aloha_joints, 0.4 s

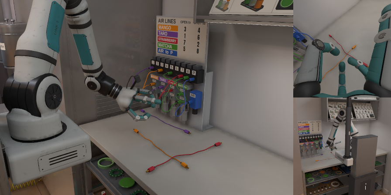R joints -37 20 139 -91 57 -48, 499 69 206, 67 -54 -51, -61 -1 -79, 30, tips 0 -23 133, 113 -37 129, 14 19 133, -13 18 133, -113 -36 129. Torso joints 764. Base. Camera -85 -710 594, 55 77 -32, 81 -58 0
[-0.645, 0.352, 2.423, -1.582, 0.988, -0.831, 0.19, 0.000, -0.023, 0.133, 0.113, -0.037, 0.129, 0.014, 0.019, 0.133, -0.013, 0.018, 0.133, -0.113, -0.036, 0.129, 0.764, 0.000, 0.000, 0.000]

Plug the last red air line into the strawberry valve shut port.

[-0.569, 0.424, 2.346, -1.376, 0.995, -0.531, 0.18, 0.000, -0.022, 0.133, 0.113, -0.037, 0.129, 0.014, 0.019, 0.132, -0.013, 0.018, 0.133, -0.113, -0.036, 0.129, 0.764, 0.000, 0.000, 0.000]
